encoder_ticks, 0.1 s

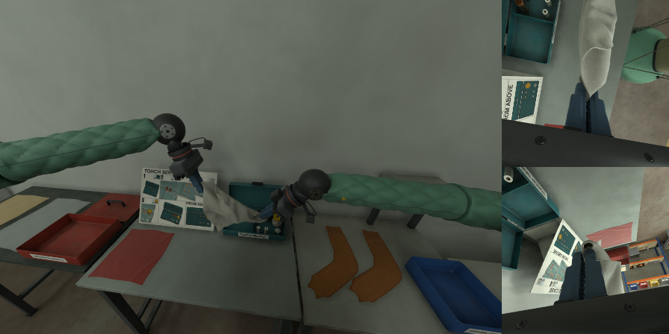R joints 79 58 -83 137 -101 51 8, 575 -67 288, 21 64 -74, -95 31 0, 3. L joints 96 54 -84 124 107 -81 -30, 613 142 380, -6 -30 -95, -98 18 0, 2. Torso joints 752. Camera 154 -4 717, 87 -4 -49, -5 -100 0
2946,2706,1109,3603,893,2629,2144,3,3137,2665,1089,3461,3268,1127,1709,2,752

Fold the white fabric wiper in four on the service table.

2946,2706,1109,3603,893,2629,2144,5,3137,2665,1089,3461,3268,1127,1709,0,752
